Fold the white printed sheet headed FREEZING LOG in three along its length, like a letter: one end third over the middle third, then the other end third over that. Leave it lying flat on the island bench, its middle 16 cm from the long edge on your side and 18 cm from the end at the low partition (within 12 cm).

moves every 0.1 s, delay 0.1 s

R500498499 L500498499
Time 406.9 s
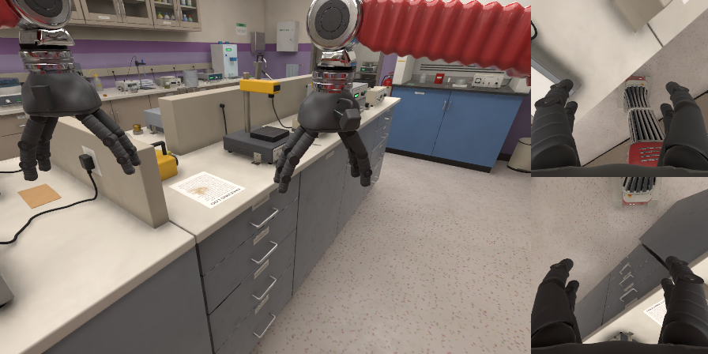C527 R526553349500600500401500484126t518426647i518574647m482574647r482426647e595506306 L424546347500600500599500516126t518574647i518426647m482426647r482574647e393501273

Rt500504500i500496500m500496500r500504500 L500500498501501500500t500496500i500504500m500504500r500496500
Rt500507500i500493500m500493500r500507500 L501503497503503500500t500495500i500505500m500505500r500495500
Rt500510500i500491500m500491500r500509500 L501508494507505500500t500495500i500505500m500505500r500495500
Rt500510500i500490500m500490500r500510500 L502513492511508500500t500496500i500504500m500504500r500496500
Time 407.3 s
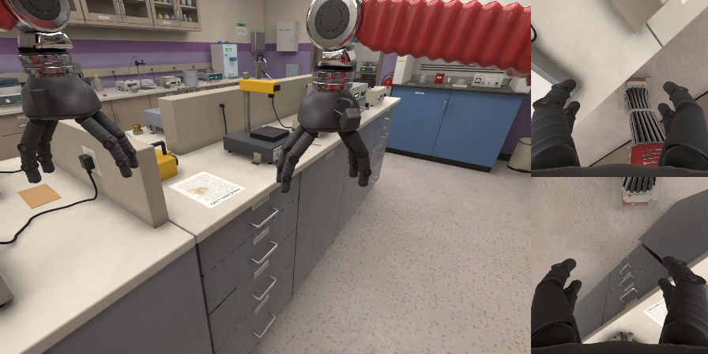C527 R526553349500600500401500484120t518432647i518568647m482568647r482432647e595506306 L425548347500600503599500513123t518570647i518431647m482431647r482569647e392502272

Rt500508500i500490500m500490500r500510500 L503519489515511500500t500497500i500504500m500504500r500495500
Rt500506500i500490500m500490500r500510500 L504525486519514499500t500497500i500504500m500504500r500496500
Rt500505500i500496500m500496500r500504500 L504524486519515499500t500497500i500504500m500504500r500496500
Rt500505500i500496500m500496500r500504500 L503520488516513499500t500497500i500504500m500504500r500496500
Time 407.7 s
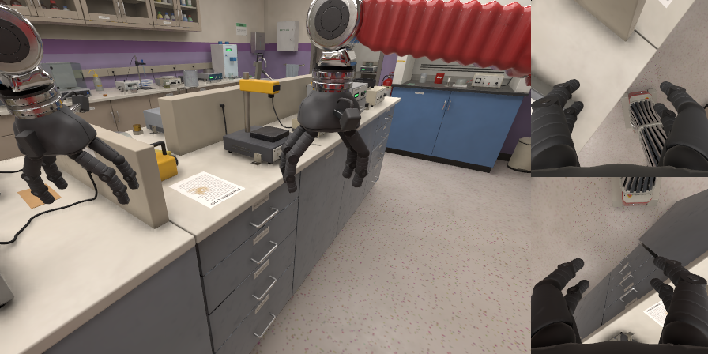C527 R526552349500600500401500484097t518443647i518556647m482556647r482444647e595506306 L426558343503596527600499495113t518565647i518436647m482436647r482564647e380506262

Rt500500501i500492500m500492500r500508500 L503514492512509499500t500497500i500504500m500504500r500496500
Rt500514501i500471498m500471498r500529498 L502510494508506499500t500497500i500504500m500504500r500496500
Rt500499500i500501500m500501500r500499500 L500505496504503500500t500497500i500504500m500504500r500496500
Rt500500499i500504500m500504500r500496500 L500501498t500497500i500504500m500504500r500496500
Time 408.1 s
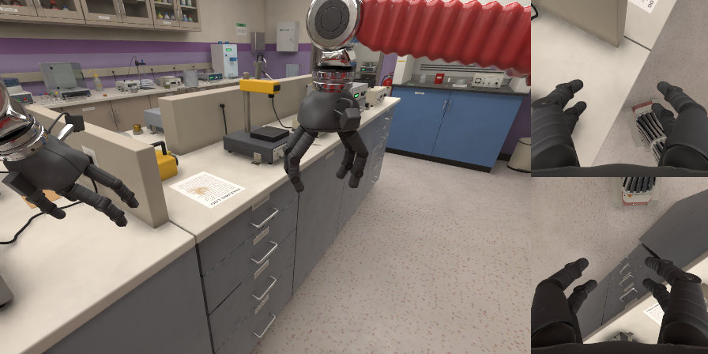C527 R526552349500600500401500484071t518452648i518539647m482539647r482461647e595506306 L427563340508591542598500482104t518561647i518441647m482441647r482559647e371512253

Rt500495499i500514500m500514500r500486500 Lt500497500i500504500m500504500r500496500
Rt500499499i500507499m500507499r500493499 Lt500497500i500504500m500504500r500496500
R500499499 Lt500497500i500504500m500504500r500496500
Lt500496500i500504500m500504500r500496500
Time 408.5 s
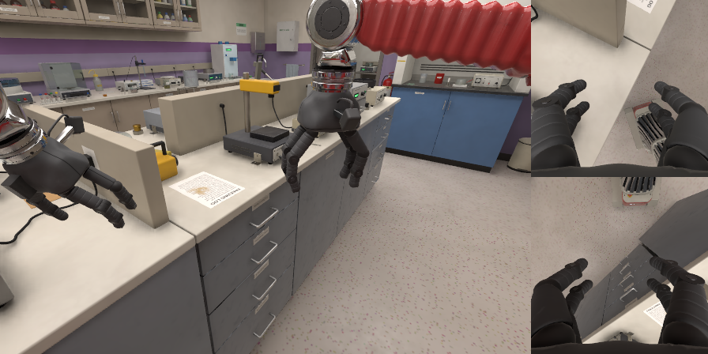C527 R526552349500600500401500484089t518447647i518552647m482552647r482448647e595506306 L427564340507590542598500482095t518557647i518446647m482446647r482554647e370513253

Lt500496500i500504500m500504500r500496500
R501498498 L500497498t500496500i500504500m500504500r500495500
Lt500497500i500504500m500504500r500495500
Lt500497500i500505500m500505500r500495500
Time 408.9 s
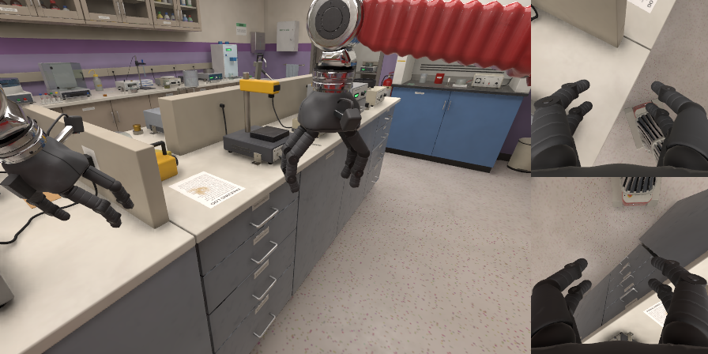C527 R526552349500600500401500484090t518447647i518553646m482553646r482447646e595506306 L427563340507591542598500482086t518552647i518450647m482450647r482549647e370513252

R500498499 Lt500497500i500505500m500505500r500495500
Lt500496500i500505500m500505500r500495500
Lt500496500i500504500m500504500r500496500
Lt500490502i500506502m500506502r500494502
